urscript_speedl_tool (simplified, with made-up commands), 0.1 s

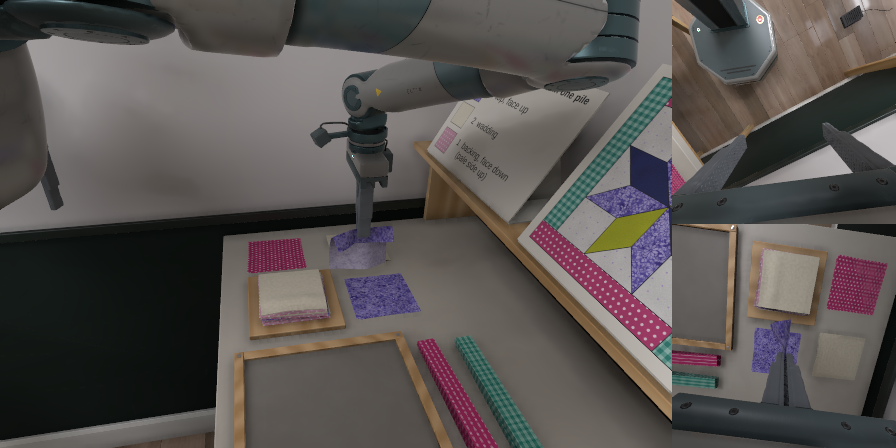R 57 444 733, 0 100 0, -17 0 99, 2. L -604 405 767, 0 100 0, -99 0 15, 128. Base. Camera 598, 1 51 86, 100 -1 0

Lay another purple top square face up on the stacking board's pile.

right: speedl(in_tool([0.148, 0.060, 0.003, 0.00, 0.00, 0.00]), a=5)
right: rq_move(245)
left: speedl(in_tool([0.000, 0.000, 0.000, 0.00, 0.00, 0.00]), a=5)
left: rq_move(0)
set_base([0.000, 0.000, 0.00])
